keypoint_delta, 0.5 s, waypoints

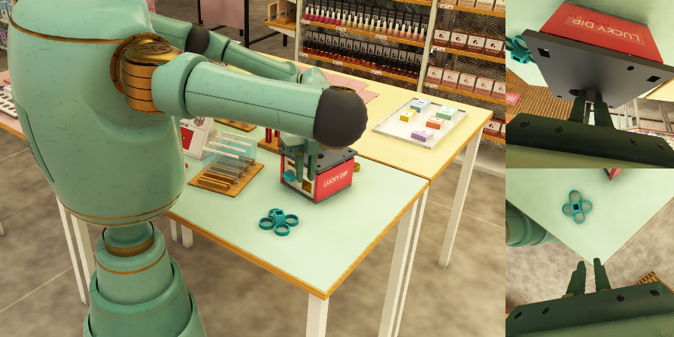R 116 609 974, 0 100 0, 96 0 26, 16. L 184 694 1274, 40 79 -47, 77 0 64, 16. Base. Camera 831, 0 52 85, 100 0 0

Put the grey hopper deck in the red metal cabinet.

R500500500 L500512500488501490512501510 B500500500
